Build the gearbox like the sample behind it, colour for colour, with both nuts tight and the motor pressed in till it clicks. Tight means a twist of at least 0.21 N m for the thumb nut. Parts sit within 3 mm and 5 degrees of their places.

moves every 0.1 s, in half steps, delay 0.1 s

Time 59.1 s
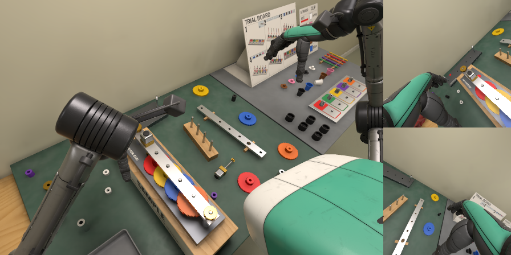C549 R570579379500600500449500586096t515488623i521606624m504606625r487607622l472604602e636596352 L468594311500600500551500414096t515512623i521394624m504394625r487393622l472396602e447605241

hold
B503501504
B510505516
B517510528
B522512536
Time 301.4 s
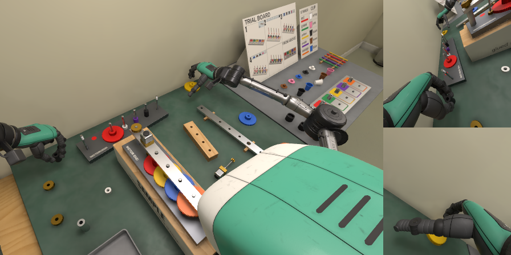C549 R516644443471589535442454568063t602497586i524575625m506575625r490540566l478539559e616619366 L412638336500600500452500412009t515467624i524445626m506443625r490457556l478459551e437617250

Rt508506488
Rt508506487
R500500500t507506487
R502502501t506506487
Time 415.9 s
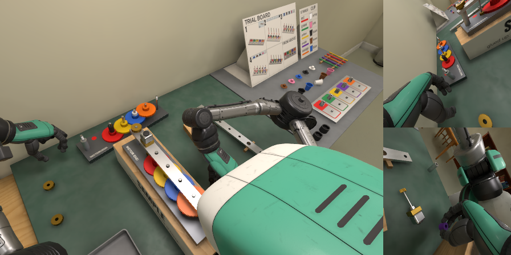C549 R530641319488596474591500458011t515533625i524560626m506557625r490542558l478541553e585611369 L408639339500600500440500420033t515478625i524430625m507429626r490460566l479461559e442611260

R504472524503518500500e524482499
R504478532501522498500
R503486537501528498500
R502492541501532498500
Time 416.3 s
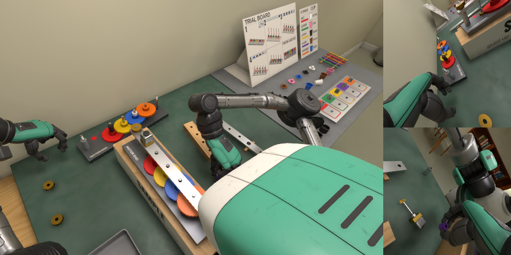C549 R530636325485596477583500445011t515533625i524560626m506557625r490542558l478541553e590608369 L408638339500600500440500420033t515478625i524430625m507429626r490460566l479461559e442611260

R501490543501532498500
R499490541500532500500
R498492537502534501500t502507498m499497498
R496494533503534500500e528494497
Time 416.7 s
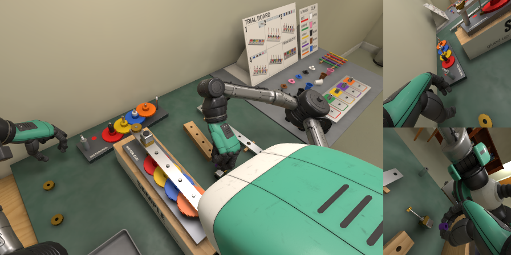C549 R530634335481596482567499426011t515533625i524560626m506557625r490542558l478541553e598608369 L408639339500600500440500420033t515478625i524430625m507429626r490460566l479461559e442611260

R494494529501532498500
R493494528500532500500
R491494529500534500500
R491494529500534500500
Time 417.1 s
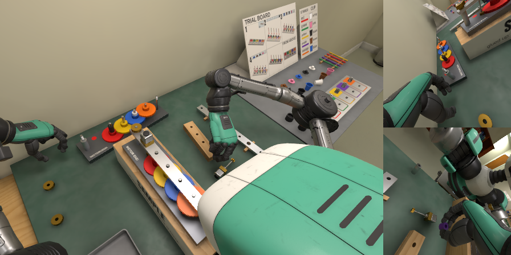C549 R528633343477597489543499410010t516533625i524560626m506556624r490542558l478541553e604608368 L408639339500600500440500420033t515478625i524430625m507429626r490460566l479461559e442611260

R491496529500532500500
R490496528500532500500e519494495
R490496528500534500500
R491494526502534501500
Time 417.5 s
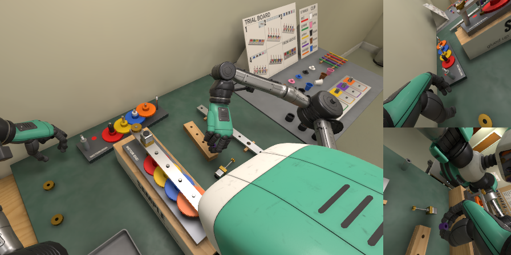C549 R526632349476597494522499403010t516533625i524560626m506556624r490542558l478541553e607608367 L408639339500600500440500420033t515478625i524430625m507429626r490460566l479461559e442611260

R491496526502534501500
R490494528500532500500t500506498m501499500
R490494528500532500500
R490492528501534498500
